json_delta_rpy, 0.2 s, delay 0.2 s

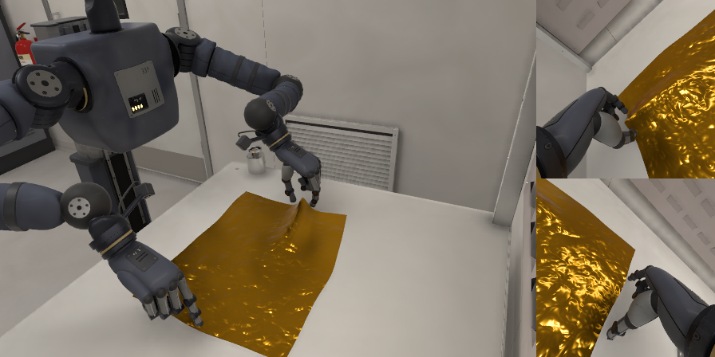R 478 -358 878, 1 0 -100, 100 3 1, 72, tips 15 -12 123, 15 105 124, 6 44 74, -9 40 66, -21 38 60. L 541 29 884, 2 -1 -100, -100 1 -2, 21, tips 15 -22 124, 15 -73 126, 6 -43 73, -10 -41 65, -21 -40 59. Camera 884 -657 1381, -46 74 -49, 87 49 -8

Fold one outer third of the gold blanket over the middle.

{"left": {"position": {"x": 0.5, "y": 1.8, "z": 3.8}, "rotation": {"roll": -0.9, "pitch": -2.1, "yaw": -7.7}, "grip": 0.28, "thumb": {"thumb_x": -0.1, "thumb_y": 1.4, "thumb_z": 0.6}, "index": {"index_x": -0.3, "index_y": -1.2, "index_z": 0.0}, "middle": {"middle_x": 0.0, "middle_y": 0.2, "middle_z": 1.0}}}
